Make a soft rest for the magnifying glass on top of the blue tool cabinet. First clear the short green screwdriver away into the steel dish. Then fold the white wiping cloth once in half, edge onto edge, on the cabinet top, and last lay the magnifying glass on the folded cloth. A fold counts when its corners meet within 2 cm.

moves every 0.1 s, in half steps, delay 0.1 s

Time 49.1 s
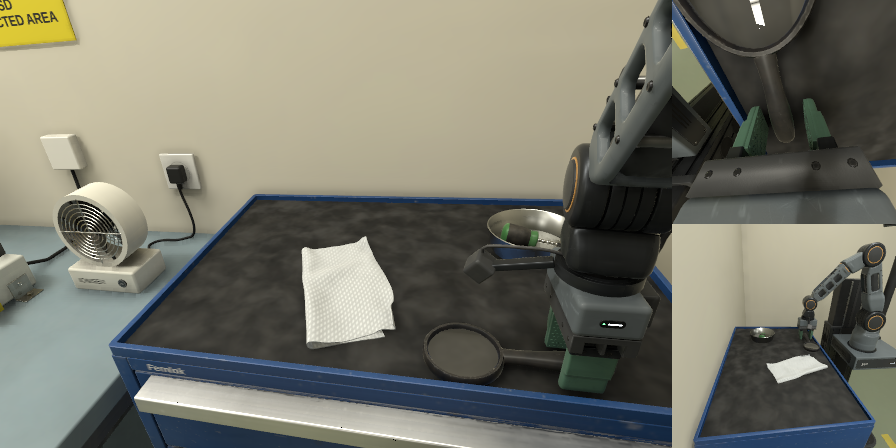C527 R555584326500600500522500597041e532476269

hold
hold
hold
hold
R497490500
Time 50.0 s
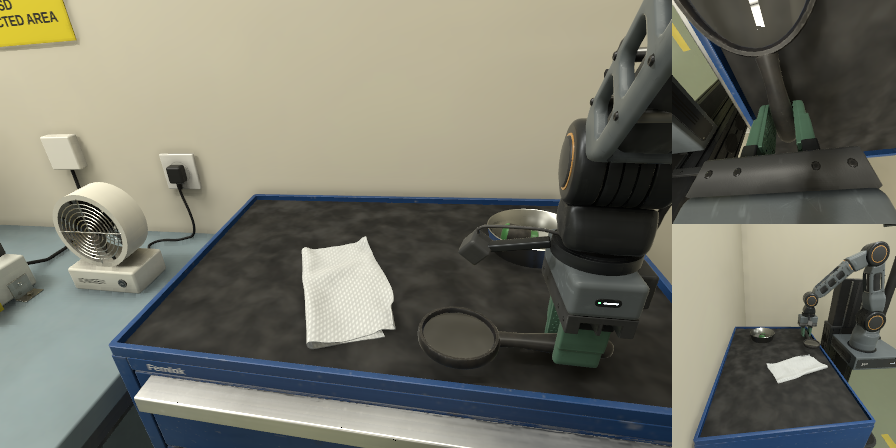C527 R553578327501600500525500597024e530475266

R479480510501508501500
R486494509500506503500
R493498504
hold
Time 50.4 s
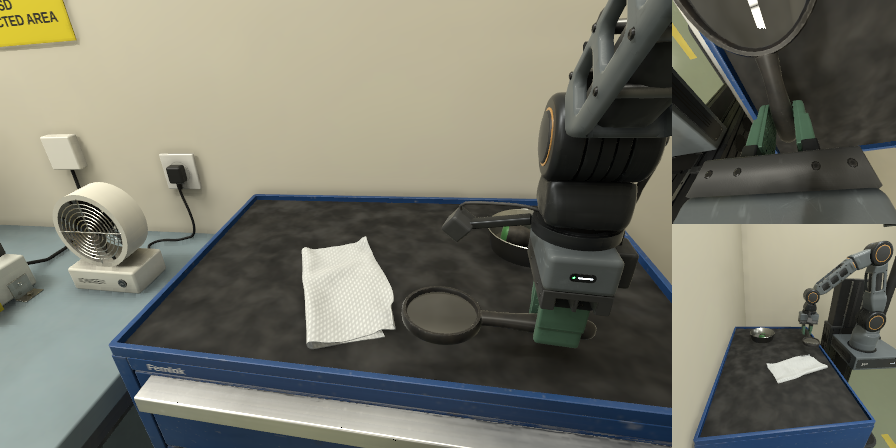C527 R549574329500600500530500595024e529474263

hold
hold
R487500507500510500500
R472500515500520500500
R459500519500526500500
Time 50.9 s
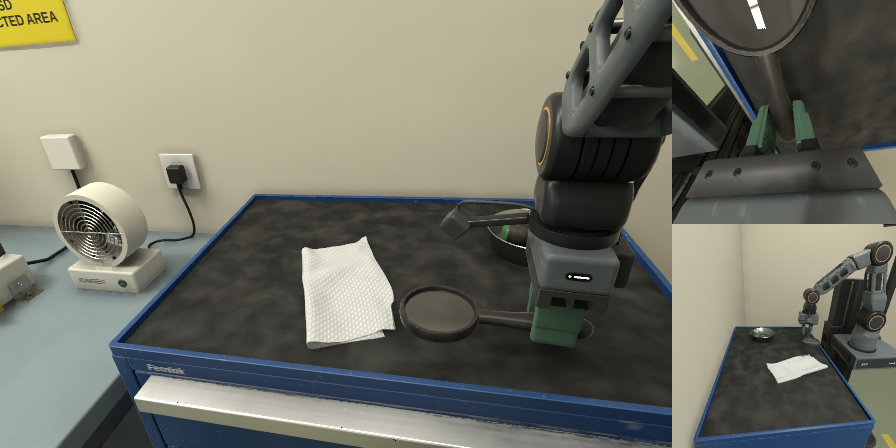C527 R548574330500600500533500594024e528474264

R451500522501532501500
R445500525501536501500
R445498528500536503500
R445498528500536503500
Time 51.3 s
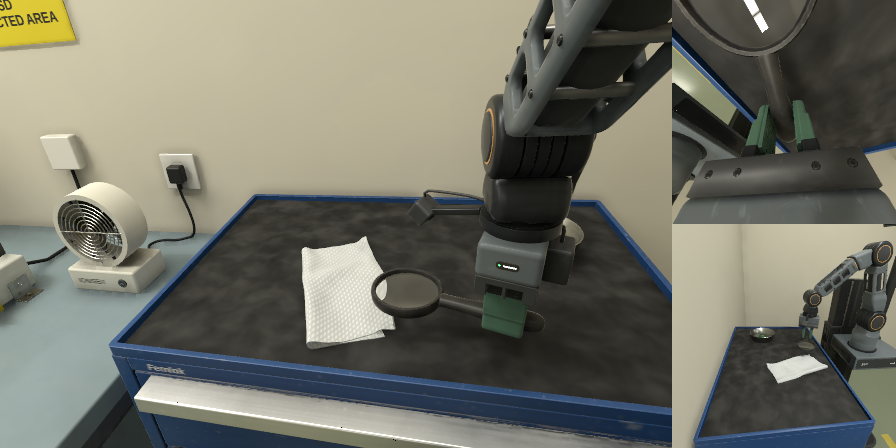C527 R537574335500600500554500584024e527475266

R447500526500536500500
R445500525500536500500
R445498525501536501500
R447498526501536501500
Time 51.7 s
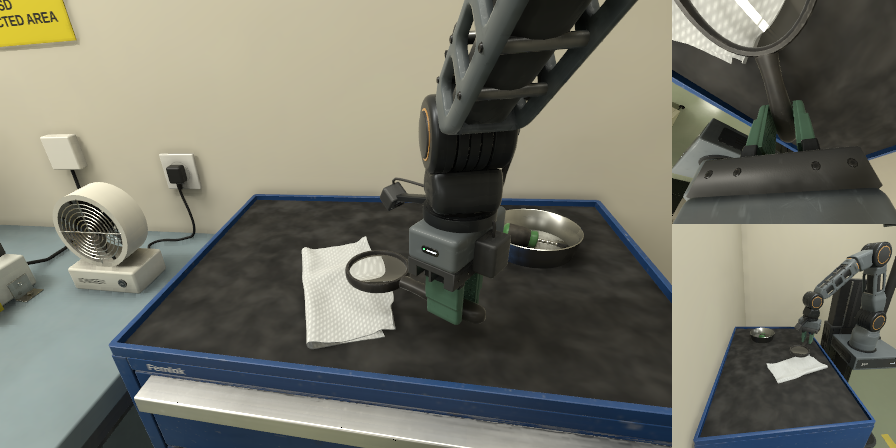C527 R525574341500600500576500566024e524476271

R447500526501536501500
R445500528501536501500
R445500525501536501500
R445502525500536500500
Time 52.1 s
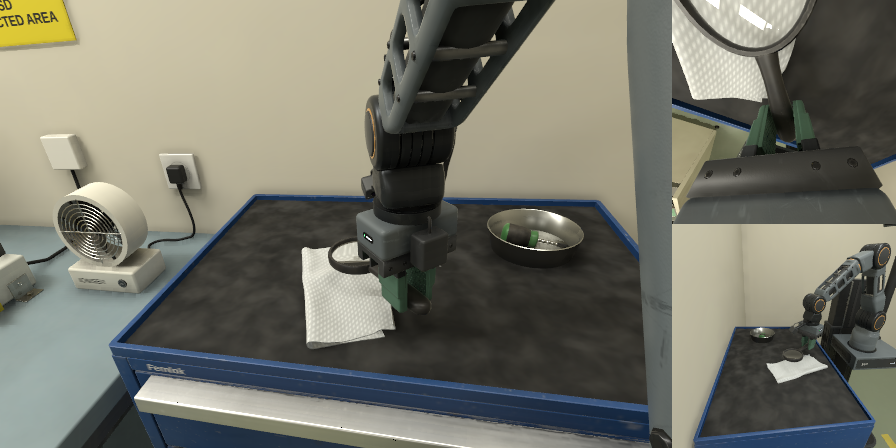C527 R513574347500600500591500542024e521478276

R447508526500534500500
R451520525501528501500
R456534522501522501500
R472536515501512501500
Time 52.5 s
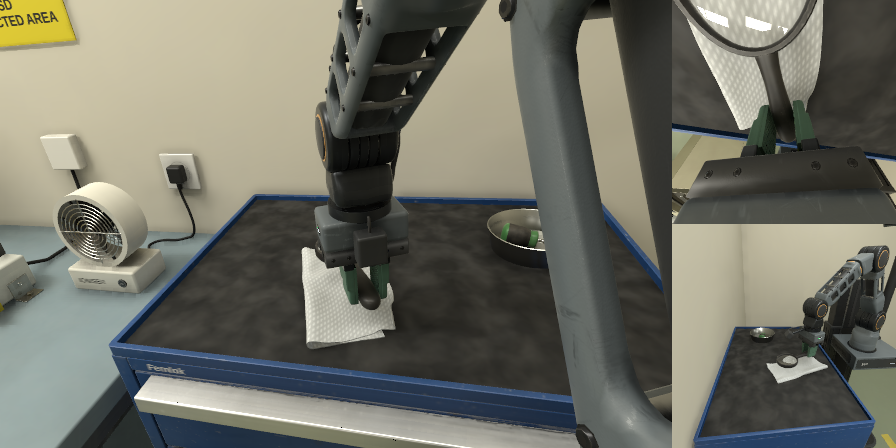C527 R502577352500600500598500518024e516481282

R489532506501504501500
R497516500
hold
hold
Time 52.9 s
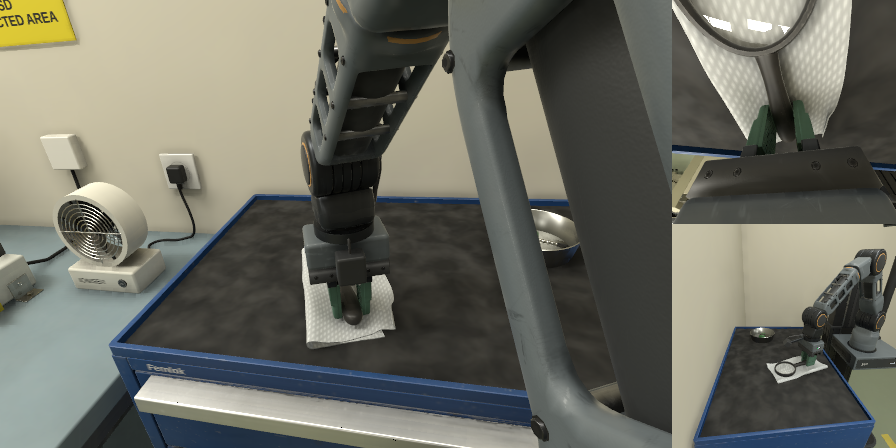C527 R498583354500600500599500512024e514484287

hold
R501500499500500500514
hold
R500500500
hold
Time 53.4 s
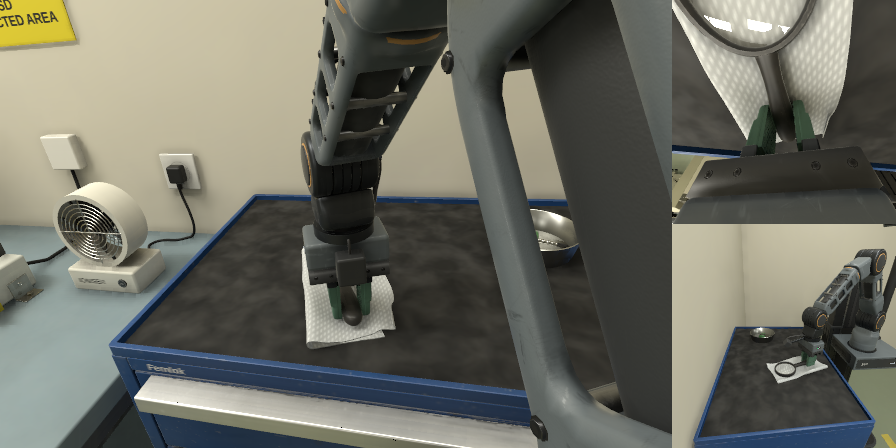C527 R498583354500600500599500512028e514484287

hold
hold
R500496500
R500476500
R500450497500500500540
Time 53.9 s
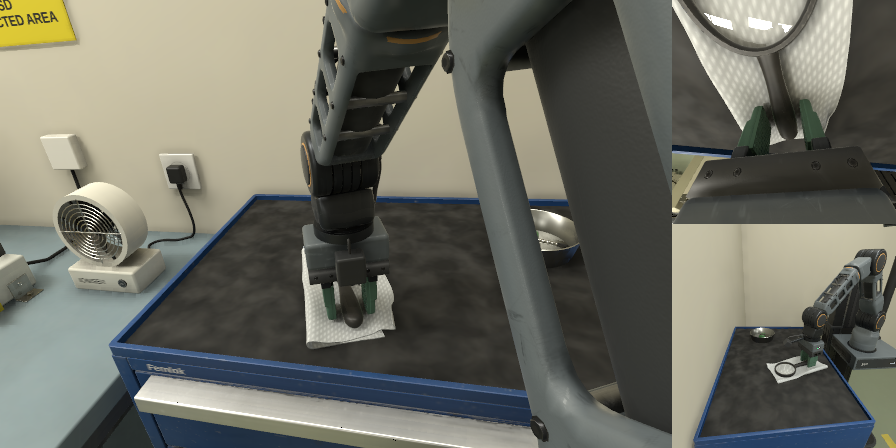C527 R498583354500600500599500512038e514483287

R507428484500500500540
R512418470500500500540
R515416462500500500540
R514424460499500499540
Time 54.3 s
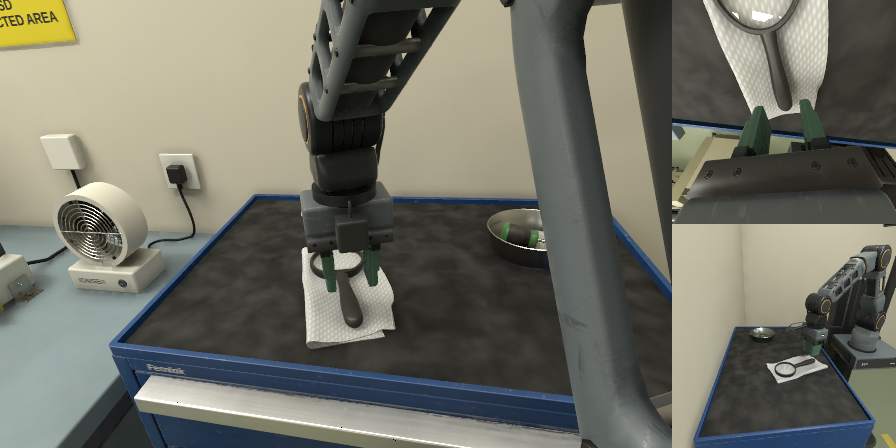C527 R499566350500600501599500512041e517477274

R512442467499500499535
R508462480
R504480490
hold
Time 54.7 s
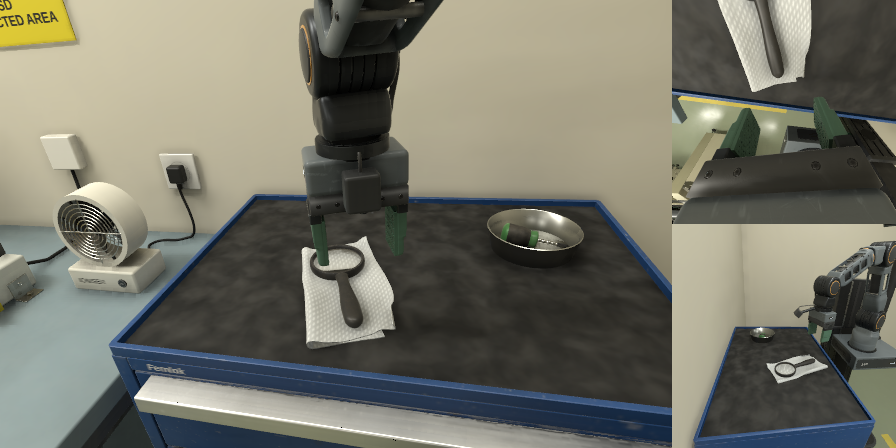C527 R502555344500600500599500512072e519475266

hold
hold
hold
hold
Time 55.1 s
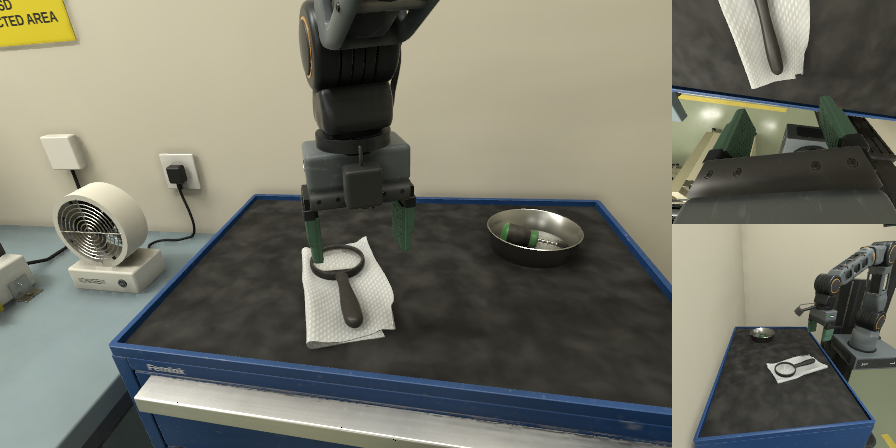C527 R502555343500600500599500512080e519475266

hold
hold
hold
hold
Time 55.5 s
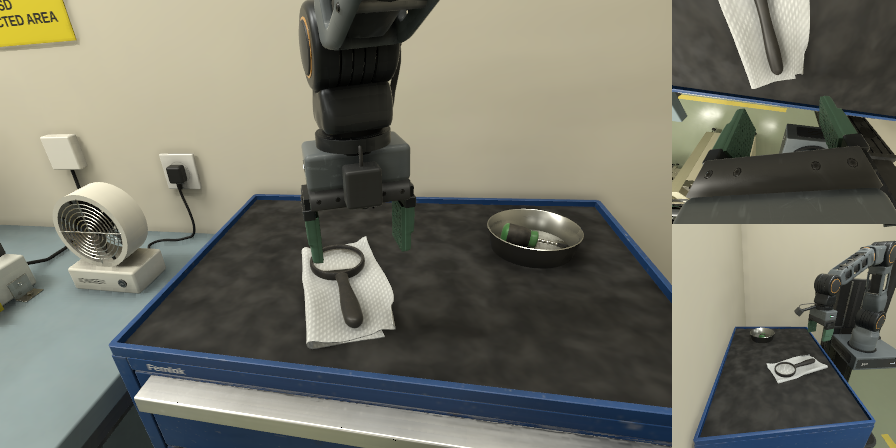C527 R502555343500600500599500512080e519475266

done
